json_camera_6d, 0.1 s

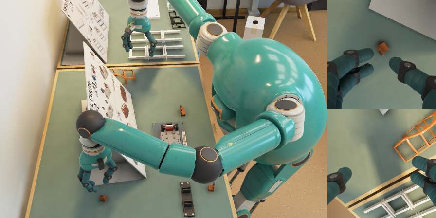R -89 -224 1484, -1 75 67, -90 -30 33, 78, tips 0 -48 145, 12 47 146, -12 47 146. L -186 212 1133, -1 74 67, 85 -34 39, 20, tips 0 19 146, 12 -18 147, -12 -18 147. Base. Camera 1002, 1 -74 -67
{"right": {"position": [-0.089, -0.224, 1.484], "rotation": [-0.444, 0.594, -0.671, -0.896, -0.302, 0.326], "gripper": 0.078, "thumb": [0.000, -0.048, 0.145], "index": [0.012, 0.047, 0.146], "middle": [-0.012, 0.047, 0.146]}, "left": {"position": [-0.186, 0.212, 1.133], "rotation": [-0.519, -0.578, 0.630, 0.854, -0.338, 0.394], "gripper": 0.020, "thumb": [0.000, 0.019, 0.146], "index": [0.012, -0.018, 0.147], "middle": [-0.012, -0.018, 0.147]}, "base": [0.000, 0.000, 0.000]}

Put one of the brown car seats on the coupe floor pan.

{"right": {"position": [-0.090, -0.224, 1.484], "rotation": [-0.443, 0.595, -0.670, -0.897, -0.301, 0.325], "gripper": 0.078, "thumb": [0.000, -0.049, 0.145], "index": [0.012, 0.047, 0.146], "middle": [-0.012, 0.046, 0.146]}, "left": {"position": [-0.186, 0.238, 1.156], "rotation": [-0.475, -0.593, 0.650, 0.880, -0.310, 0.361], "gripper": 0.020, "thumb": [0.000, 0.019, 0.146], "index": [0.012, -0.019, 0.146], "middle": [-0.012, -0.019, 0.147]}, "base": [0.000, 0.000, 0.000]}
